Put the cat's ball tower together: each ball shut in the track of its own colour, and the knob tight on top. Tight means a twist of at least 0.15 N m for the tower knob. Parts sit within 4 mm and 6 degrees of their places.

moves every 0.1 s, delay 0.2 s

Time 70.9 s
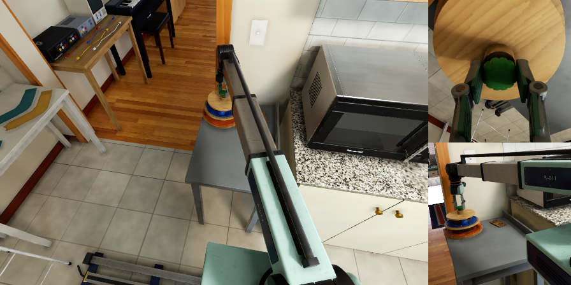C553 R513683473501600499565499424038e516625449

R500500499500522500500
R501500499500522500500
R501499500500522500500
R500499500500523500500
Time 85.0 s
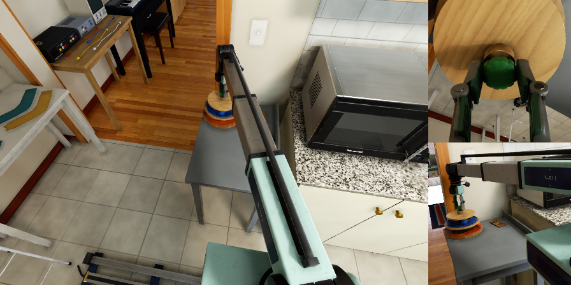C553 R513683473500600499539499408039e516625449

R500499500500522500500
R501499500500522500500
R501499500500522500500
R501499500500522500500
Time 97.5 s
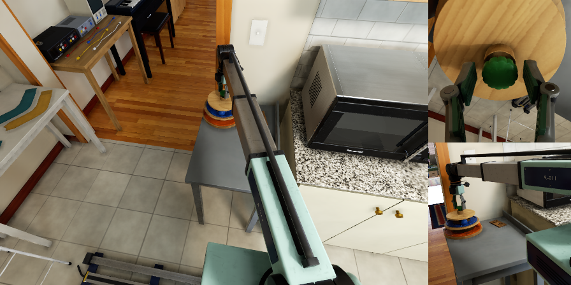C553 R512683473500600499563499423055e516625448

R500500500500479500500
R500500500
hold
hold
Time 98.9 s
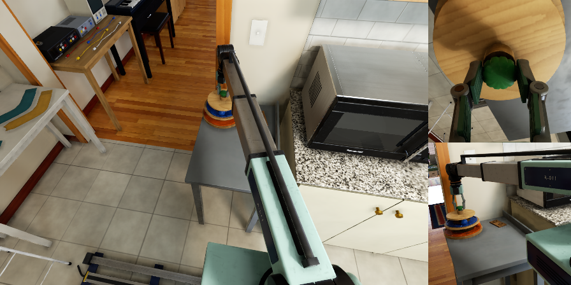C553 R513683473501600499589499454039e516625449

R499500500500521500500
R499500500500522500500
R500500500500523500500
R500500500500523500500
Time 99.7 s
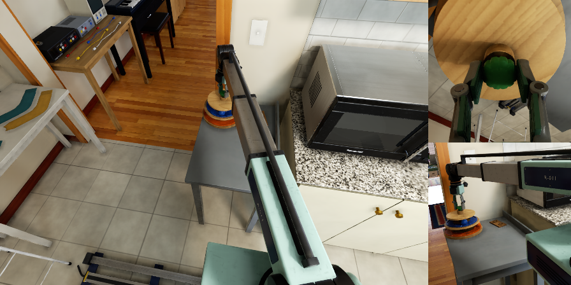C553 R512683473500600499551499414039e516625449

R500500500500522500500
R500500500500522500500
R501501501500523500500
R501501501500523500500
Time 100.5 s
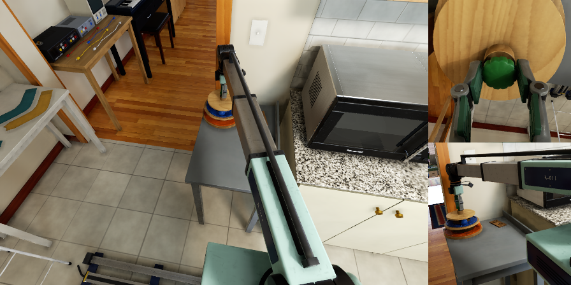C553 R513683474499600499502499400039e516625449

R501500500500522500500
R501501501500522500500
R500501501500523500500
R500501500500523500500
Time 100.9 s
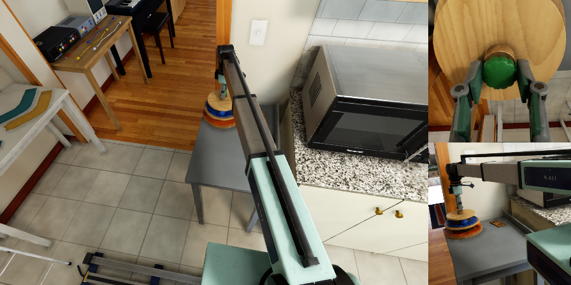C553 R512683473499600499471499404039e516625449

R500501500500522500500
R500501500500522500500
R500501500500522500500
R500500500500522500500
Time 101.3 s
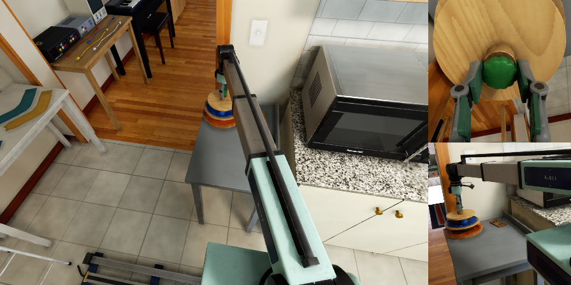C553 R512683474499600499445499416039e516625449

R500500500500522500500
R500500500500522500500
R500500500500522500500
R500500500500522500500
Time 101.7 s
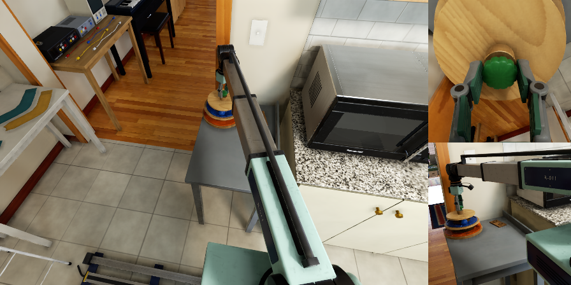C553 R512683474499600500427499432039e516625449

R500500500500522500500
R500500500500523500500
R500500500500523500500
R500500500500522500500
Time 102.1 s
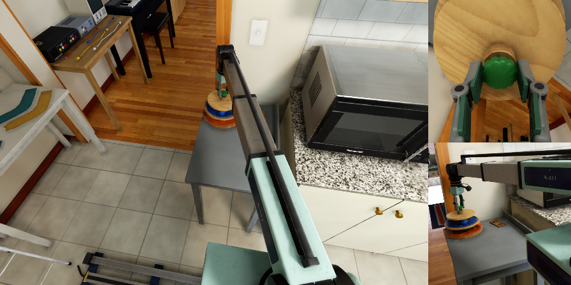C553 R512683474499600500409499458039e516625449

R500500500500522500500
R500500499500522500500
R500500499500522500500
R499500500500521500500
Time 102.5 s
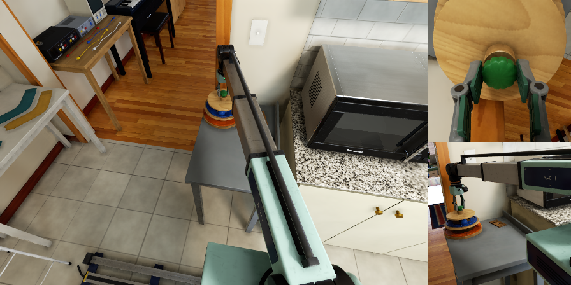C553 R512683474499600501401499485039e516625449

R500500500500518500500
R500500499500514500500
hold
hold
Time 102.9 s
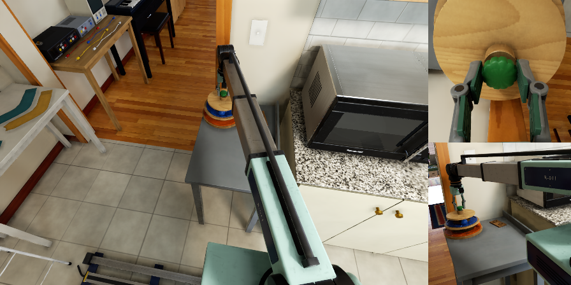C553 R512683474499600501400499506039e516625449

hold
hold
R500500500499504500500
R500500500499509500500
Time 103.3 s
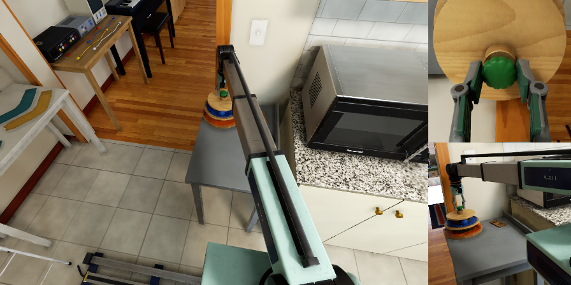C553 R512683474499600501401499511039e516625448

R500500500500514500500
R500500500500518500500
R500500500500521500500
R500500500500522500500
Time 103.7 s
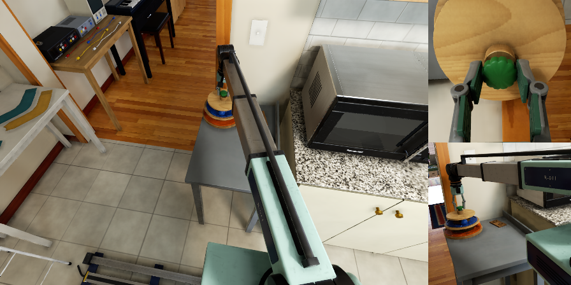C553 R512683474499600501404499529039e516625449

R500500500500522500500
R499500500500522500500
R499500500500521500500
R500500499500521500500
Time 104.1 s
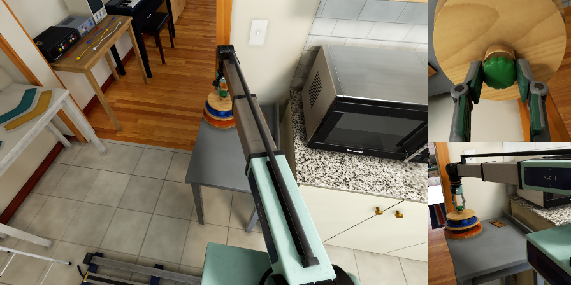C553 R513683474499600501416499554039e516625449

R500500499500521500500
R500500499500522500500
R499500500500522500500
R499500500500522500500
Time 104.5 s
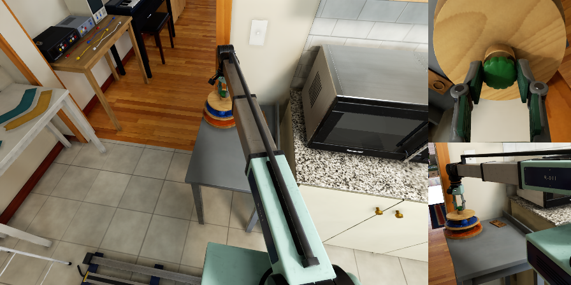C553 R513683474500600501430499572039e516625449

R499500500500522500500
R499500500500522500500
R500500500500521500500
R500500500500521500500
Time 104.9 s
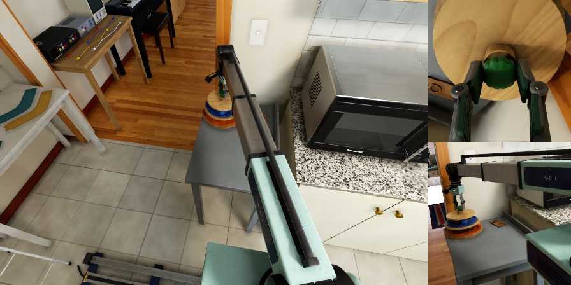C553 R512683474500600501453499588039e516625449

R500500500500521500500
R499501500500522500500
R499500500500522500500
R499500500500522500500
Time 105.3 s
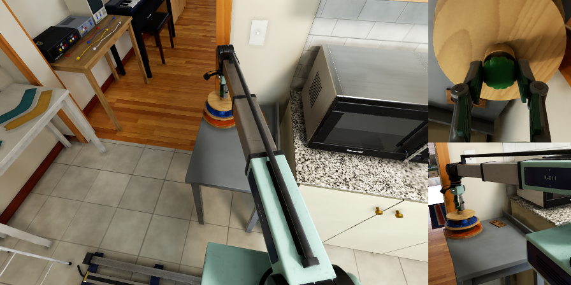C553 R513683474500600501481499598039e516625449

R499500500500521500500
R499501500500521500500
R499501500500522500500
R499501500500522500500
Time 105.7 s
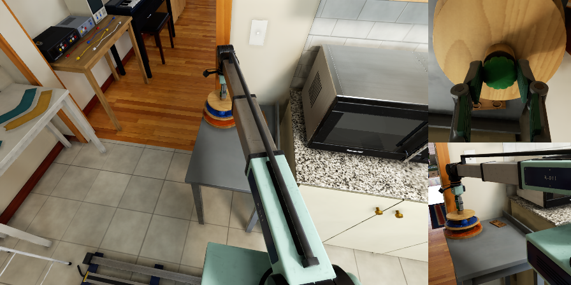C553 R513683474501600501504499600039e516625449

R499501500500522500500
R499500500500521501500
R499500500500521501500
R500500500500522500500
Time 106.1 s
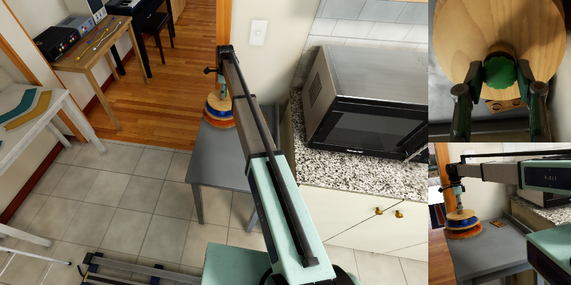C553 R513683474501600501531499595039e516626449

R500500500500522500500
R499500500500522500500
R499500500500521500500
R499500500500521500500
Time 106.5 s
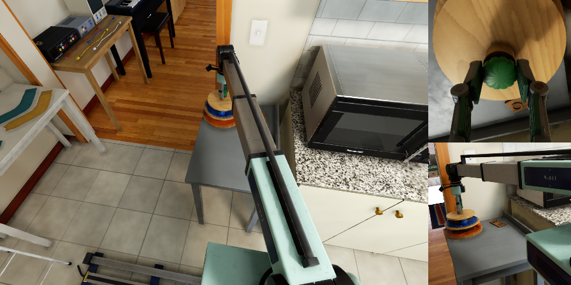C553 R513683474501600501556499583039e516625449

R500500500500521500500
R500500500500521500500
R500500500500518500500
R499499500500513500500
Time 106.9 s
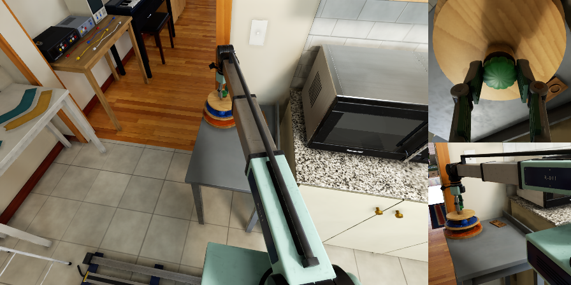C553 R513683473501600500578499563039e516625449

R499499500500507500500
hold
R499499500500501500500
hold
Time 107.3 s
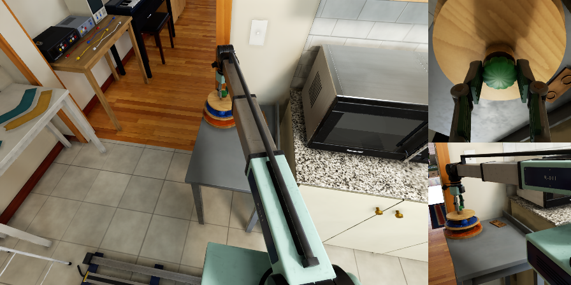C553 R513683473501600500583499556039e516625449

hold
R500500500500500500516
hold
hold
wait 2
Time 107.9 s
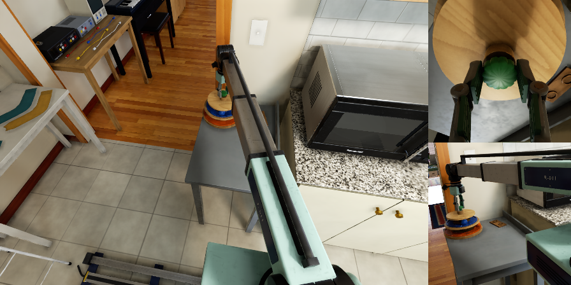C553 R512683473501600500583499556048e516625449

hold
hold
hold
R500501500500489500500
R500501500500476500500
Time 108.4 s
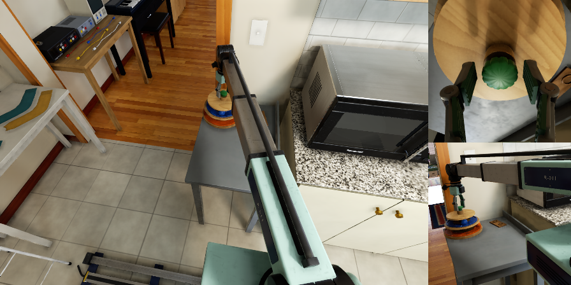C553 R513683473501600500583499556055e516625449

R500501500500460500500
R500500500500449500500
R500500500500442500500
R500500500500440500500
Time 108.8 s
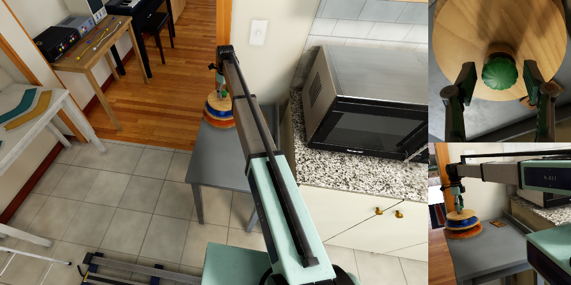C553 R513683473501600501553499585055e516626449

R500500500500440500500
R500500500500440500500
R500500500500440500500
R500500500500440500500
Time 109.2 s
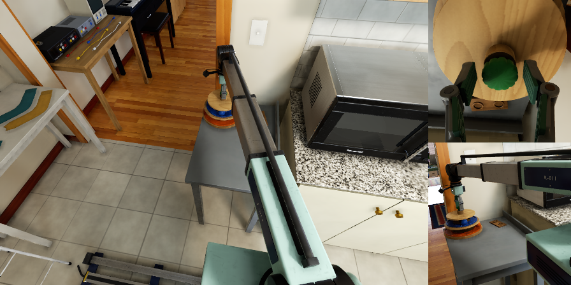C553 R513683473500600501473499596055e516626449

R500500500500439500500
R500500500500439500500
R500500500499440500500
R500500500499440500500
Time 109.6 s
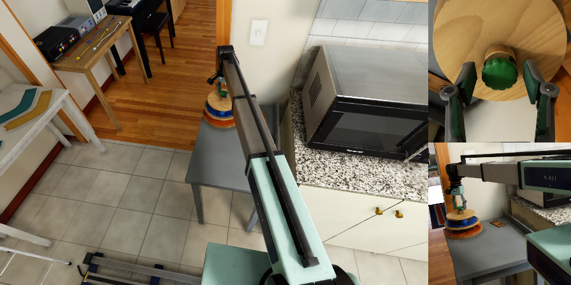C553 R512683473499600501414499552055e516626448

R500500501500440500500
R500500500500440500500
R500500500500440500500
R500500500500440500500
